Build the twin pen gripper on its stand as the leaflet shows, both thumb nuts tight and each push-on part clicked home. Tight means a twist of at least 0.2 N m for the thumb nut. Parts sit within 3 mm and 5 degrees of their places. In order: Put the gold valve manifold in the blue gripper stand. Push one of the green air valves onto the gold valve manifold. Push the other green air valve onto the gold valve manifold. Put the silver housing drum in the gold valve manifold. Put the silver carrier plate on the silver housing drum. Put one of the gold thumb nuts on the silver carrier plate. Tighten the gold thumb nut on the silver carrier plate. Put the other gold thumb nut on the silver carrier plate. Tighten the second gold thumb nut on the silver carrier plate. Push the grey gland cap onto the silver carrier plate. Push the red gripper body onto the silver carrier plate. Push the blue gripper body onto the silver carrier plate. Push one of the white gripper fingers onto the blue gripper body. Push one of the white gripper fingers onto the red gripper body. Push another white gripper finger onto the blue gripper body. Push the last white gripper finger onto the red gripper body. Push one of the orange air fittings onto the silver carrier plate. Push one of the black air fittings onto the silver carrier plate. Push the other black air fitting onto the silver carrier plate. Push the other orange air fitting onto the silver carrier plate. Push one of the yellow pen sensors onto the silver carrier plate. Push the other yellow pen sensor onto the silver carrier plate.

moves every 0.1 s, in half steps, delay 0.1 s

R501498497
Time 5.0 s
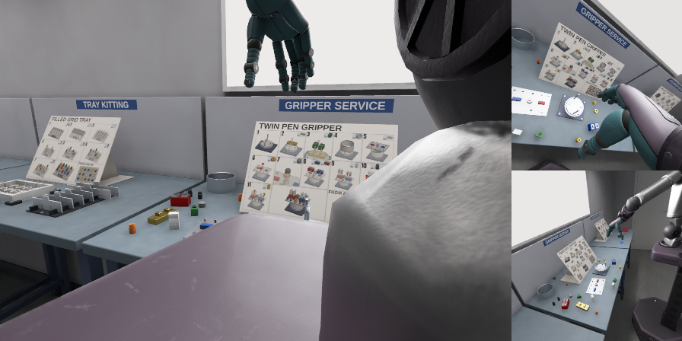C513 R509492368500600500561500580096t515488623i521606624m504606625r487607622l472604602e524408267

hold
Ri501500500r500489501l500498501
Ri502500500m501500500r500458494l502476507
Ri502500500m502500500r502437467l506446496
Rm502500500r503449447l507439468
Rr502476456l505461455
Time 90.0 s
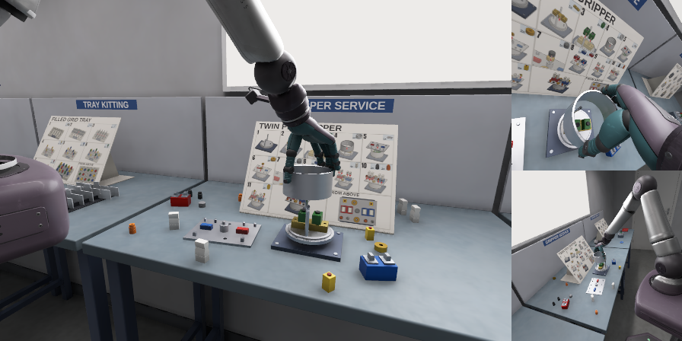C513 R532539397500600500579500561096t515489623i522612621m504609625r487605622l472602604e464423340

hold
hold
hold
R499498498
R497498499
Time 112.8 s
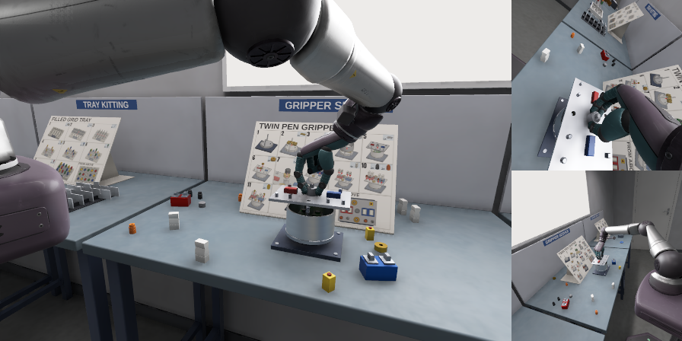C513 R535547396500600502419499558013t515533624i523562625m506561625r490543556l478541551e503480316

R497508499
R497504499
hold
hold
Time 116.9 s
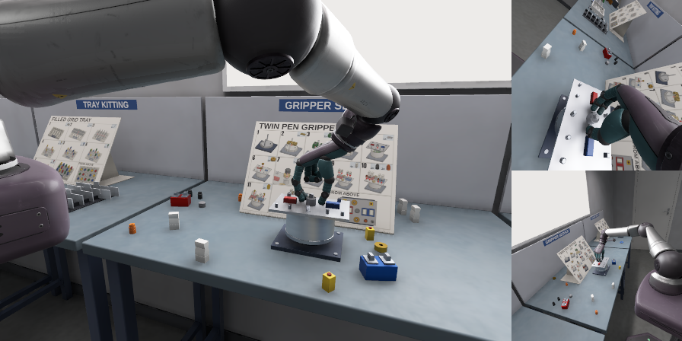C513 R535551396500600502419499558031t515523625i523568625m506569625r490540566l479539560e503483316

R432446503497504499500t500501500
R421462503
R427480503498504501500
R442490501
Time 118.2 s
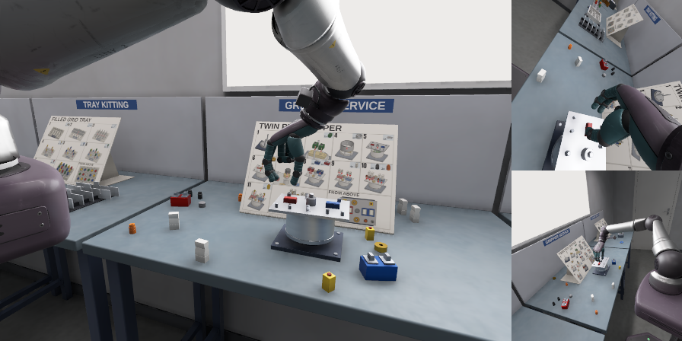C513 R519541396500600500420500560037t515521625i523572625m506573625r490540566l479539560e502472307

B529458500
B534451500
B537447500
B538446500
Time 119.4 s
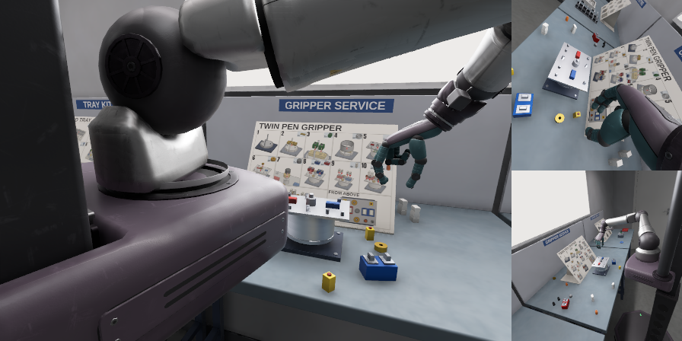C513 R581541393499600500420499561037t515521625i523572625m506573625r490540566l479539560e562472304

hold
hold
hold
hold
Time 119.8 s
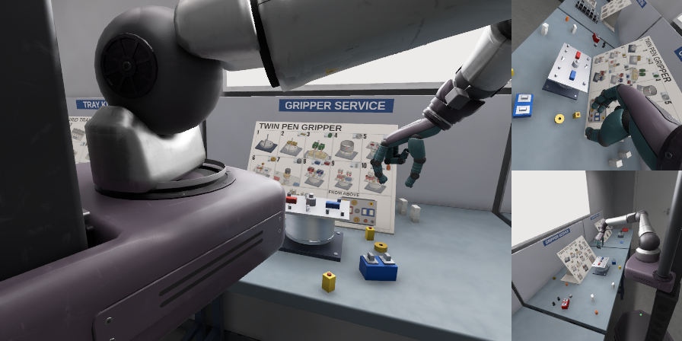C513 R581541393500600500420500561037t515521625i523572625m506573625r490540566l479539560e562472304

hold
R491516493
R485538485
R476570473
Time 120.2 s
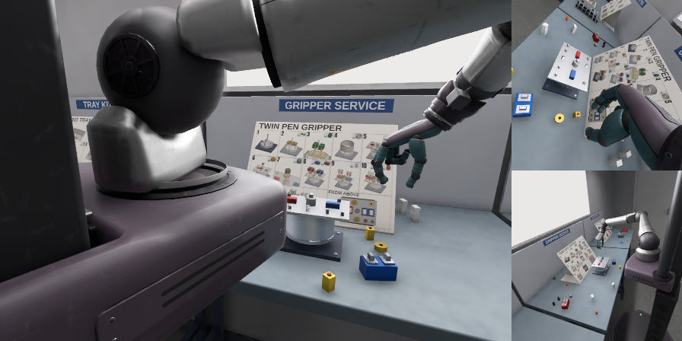C513 R581541393500600500420500561037t515521625i523572625m506573625r490540566l479539560e562472304

R470588465
R469598463
R470596465e503548472
R478582475
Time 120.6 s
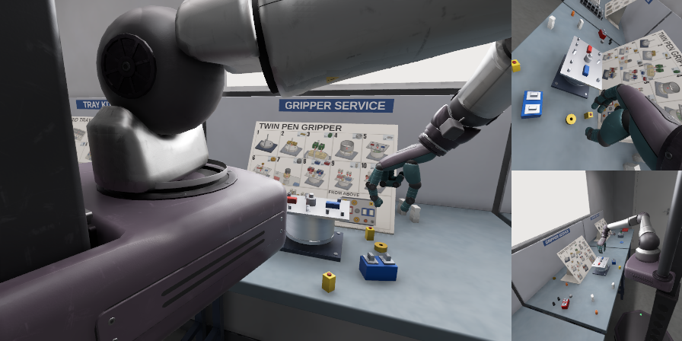C513 R576555388500600500420500561037t515521625i523572625m506573625r490540566l479539560e563477300

R484562483
R490536491
R494516496
hold
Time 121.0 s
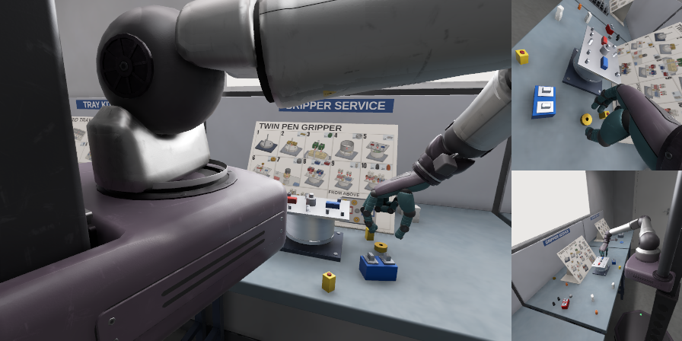C513 R574566385500600500420500561037t515521625i523572625m506573625r490540566l479539560e563483297

hold
hold
R495512504
R494526507
R494538507
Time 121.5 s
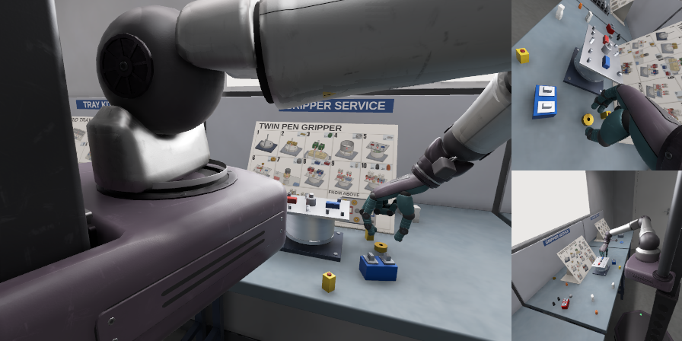C513 R573568385500600500420500561037t515521625i523572625m506573625r490540566l479539560e563483297

R495538504t500506500i500495500m500495500
R496530502
R496522502t500506500i500495500m500495500
Rt500505500i500495500m500495500
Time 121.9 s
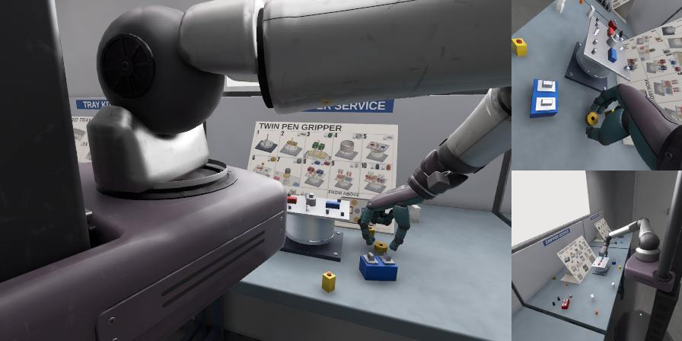C513 R573575386500600500420500561029t515525625i524569625m506569625r490540566l479539560e564487299

R497506499t500505500i500495500m500495500
Rt500500499i500495500m500495500
Rt500504498i500498499m500499499
Rt501513496i499495498m500496498r500500498l500500498
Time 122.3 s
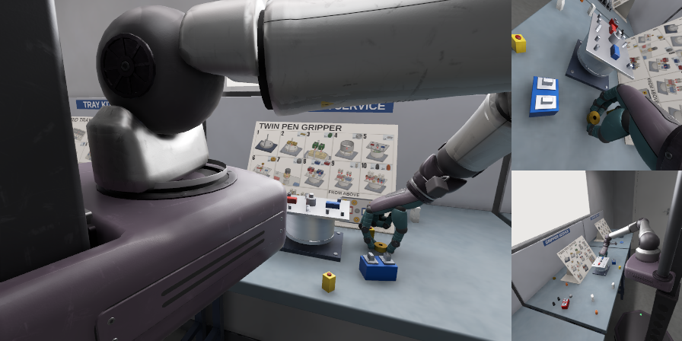C513 R573576386500600500420500561022t515528625i524565626m506564626r490540566l479539560e564488299

Rt502522494i499492497m500493497r500500497
Rt502523493i498490497m500491497l501500497
R497496499t502521494i498489497r500500497l501501497
R497478499m500491496r500500497
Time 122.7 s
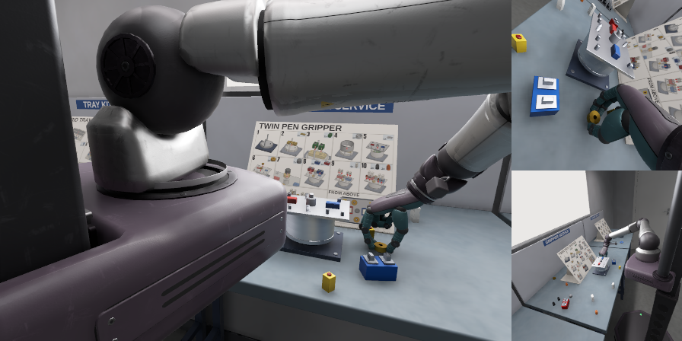C513 R573576386500600500420500561019t515530624i524565625m506564625r490540564l479539557e564488299

R497456499r500500497l500500498
R497426499500494500500r500500497l500500498
R494404501500484500500e494454501
R476392499500462500500t502520493r500501497l500501498e494450511
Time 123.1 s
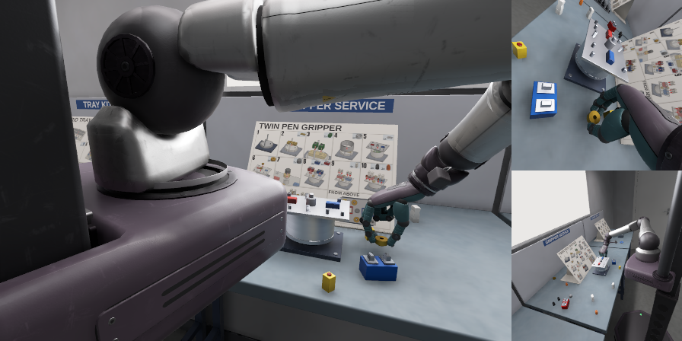C513 R573572386500600500420500561019t515530624i523565625m506564625r490540561l479540555e564484298

R454392500500442500500e497454523
R432410499500428500500
R418430501500424500500r500501498l500501499
R408454498498422501500
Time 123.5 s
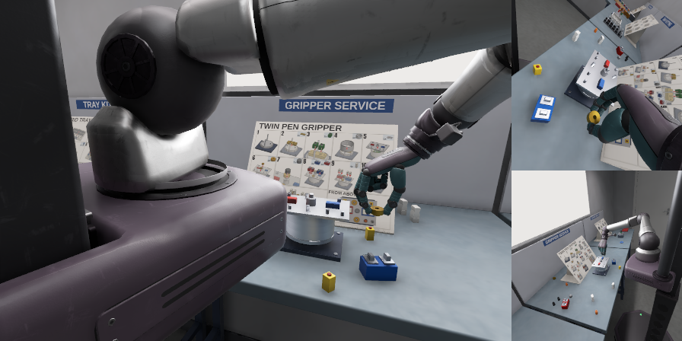C513 R567553386500600501406500535019t515530624i523565625m507564625r490541558l478540552e563476301

R402468499498422501500
R399482498498422501500r499501499l500501499e504490550
R397488498500426500500e503492553
R402492499500432500500e503496553
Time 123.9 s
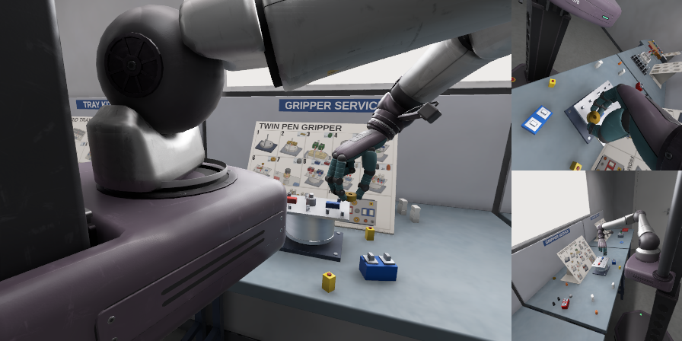C513 R551546386500600500401500490019t515530624i523565625m507564625r490542556l478542551e563471309

R410496497500442500500e502496549
R427506497500456500500
R445512498500470500500
R468512496500484500500
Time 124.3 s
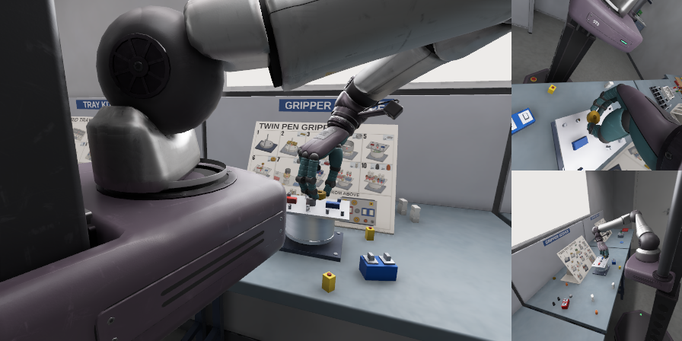C513 R537545386500600500410500457019t515530624i523565625m507564625r489543556l478542551e564471317

R484506498
hold
hold
hold
hold
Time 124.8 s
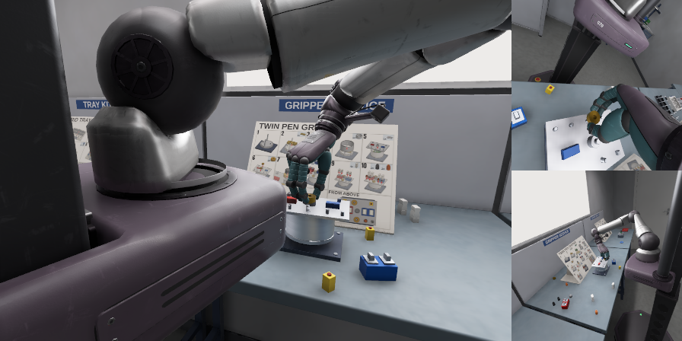C513 R531547386500600500414500448019t515530624i523565625m507564625r489543556l478542551e564471320

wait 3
R496504502496498500500
R494508502493498499500
R494510502
R496510502
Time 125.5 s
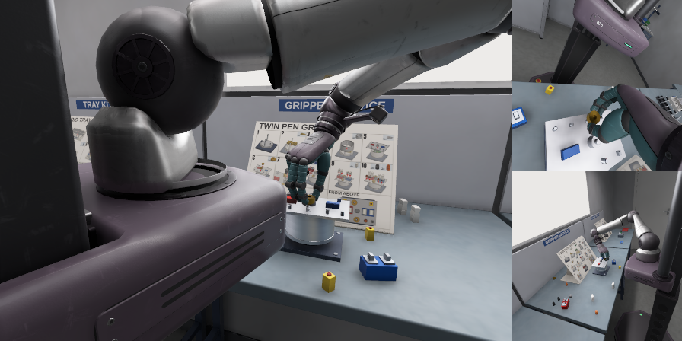C513 R531548386500600498415499448019t515530624i523565625m507564625r489543556l478542551e564472321

R499510498
R499512498
hold
hold
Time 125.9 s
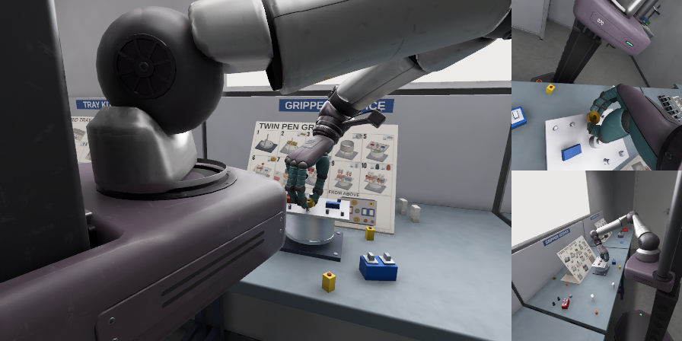C513 R531550386500600497415499448019t515530624i523565625m507564625r489543556l478542551e564472323

hold
hold
R499502498
R499506498
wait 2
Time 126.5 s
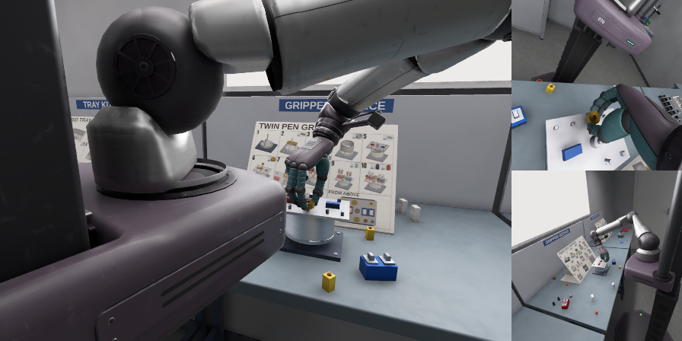C513 R531551386501600497415499448019t515530624i523565625m507564625r489543556l478542551e564473323

R497500499
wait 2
R499500498500542500500
R499500498500582500500e498496425
R500500496500614500500
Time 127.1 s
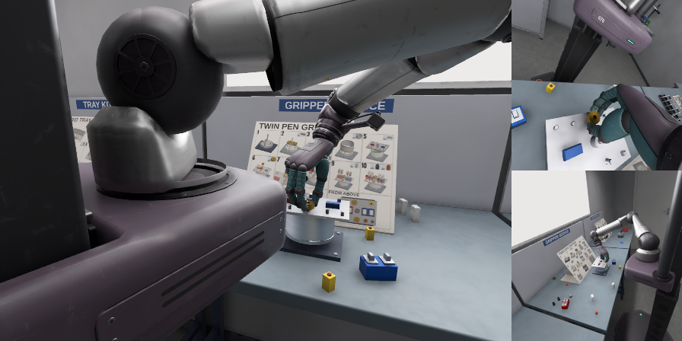C513 R531552386501600497415499448019t515530624i523565625m507564624r489543556l478542551e564473322

R500500496500622500500
R500500496500624500500e473470386
R498500496500624500500
R498500496502624499500
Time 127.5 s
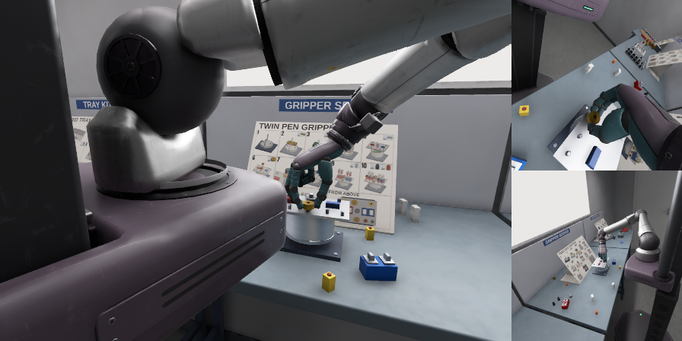C513 R531552386499600497400499509019t514530624i523565625m507564624r489543556l478542551e562469304

R498500496502624499500
R498500496502624499500
R497500497503618501500t503515496i499492498m499494498
R497500497503584501500t501505499i500497499m500498499
